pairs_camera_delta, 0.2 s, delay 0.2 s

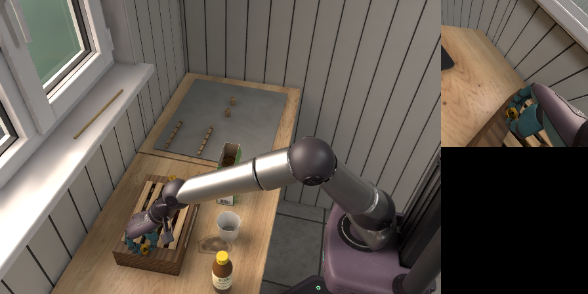R -217 287 1074, 1 73 68, -100 6 -5, 20, tips 15 28 124, 24 62 125, 6 63 126, -10 43 56, -22 42 51. Base. Camera 1052, -1 -72 -69

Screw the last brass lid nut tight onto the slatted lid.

position x=+0 y=+0 z=-1 rotation rx=+0.6 ry=+17.9 rz=+17.1 grip=-15 thumb thumb_x=+0 thumb_y=+12 thumb_z=-3 index index_x=-1 index_y=-7 index_z=-2 middle middle_x=+0 middle_y=-8 middle_z=-3 ring ring_x=+0 ring_y=+0 ring_z=+0 little little_x=+0 little_y=+0 little_z=+0 | base forward=+0 left=+0 turn_left=+0.0
